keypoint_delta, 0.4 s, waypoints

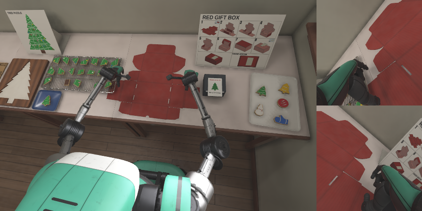R 62 918 510, -1 100 -8, 17 8 98, 29, tips 16 16 107, 16 78 108, 6 44 74, -10 40 67, -21 39 60. L -358 928 578, -18 98 -5, -15 -8 -99, 61, tips 15 4 124, 15 -100 125, 6 -44 74, -10 -40 66, -21 -39 60. Base. Camera 1764, -11 92 38, 99 12 0

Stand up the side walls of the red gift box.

R501513498500500505499500496t500500500i499500500m500500500r500501500l501499500 L501509500505503528496499471t501481483i501522483m500501501r500500500l500500500 B500500500
